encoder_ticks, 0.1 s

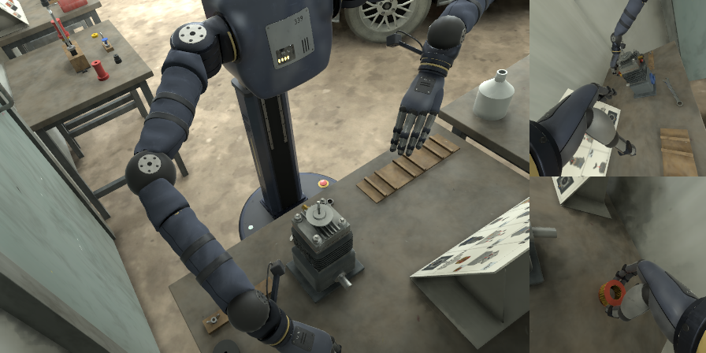R joints 76 47 -103 56 125 -36 -50, 656 -345 50, 0 0 -100, 77 64 0, 45, tips 15 14 125, 24 75 125, 6 74 125, -10 41 56, -22 42 51. L joints 85 57 -87 126 83 -43 9, 440 75 247, 3 -19 -98, -47 87 -18, 96, tips 15 14 122, 21 -109 123, 4 -109 124, -13 -109 121, -28 -107 100. Torso joints 693. Base. Camera 896 -456 894, -63 25 -74, 52 84 -16
2914,2579,879,2689,3473,1634,1473,45,15,14,125,24,75,125,6,74,125,-10,41,56,-22,42,51,3013,2695,1060,3478,2997,1555,2155,96,15,14,122,21,-109,123,4,-109,124,-13,-109,121,-28,-107,100,693,0,0,2048

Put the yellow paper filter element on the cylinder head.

2977,2611,850,2752,3445,1619,1534,31,16,27,123,23,68,124,6,69,124,-10,43,55,-21,42,51,3015,2696,1061,3479,2998,1554,2155,96,15,15,122,21,-108,123,4,-109,124,-13,-110,121,-28,-107,99,692,0,0,2048
